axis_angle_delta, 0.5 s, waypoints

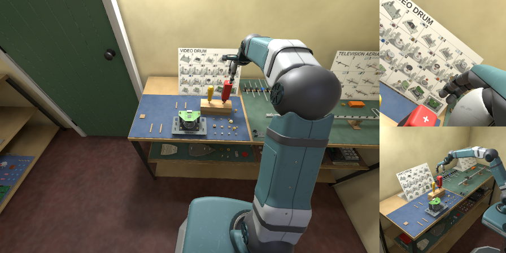R 714 96 267, 0 7 -100, 100 2 0, 68, tips 15 5 125, 21 88 126, 4 88 125. Base. Head 10 53. Camera 13 186 729, 59 11 -80, 18 -98 0

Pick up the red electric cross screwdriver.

position: 0.3 0.4 -2.4; rotation: 0.04 -0.23 0.97 0.5; gripper: 6.8; thumb: 0.0 -0.1 0.0; middle: 0.0 0.0 0.0
base: 0.0 0.0 0.0
head: -0.2 0.0
